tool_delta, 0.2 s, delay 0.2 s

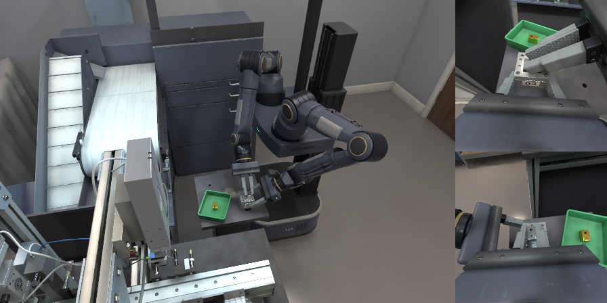R 76 926 768, 12 60 -79, -99 0 -15, 17. L 87 973 769, -82 56 -13, -16 0 99, 60. Camera 1660, -1 67 74, 100 1 0

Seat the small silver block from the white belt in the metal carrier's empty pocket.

R496500503500500500484 L498500501500500500490
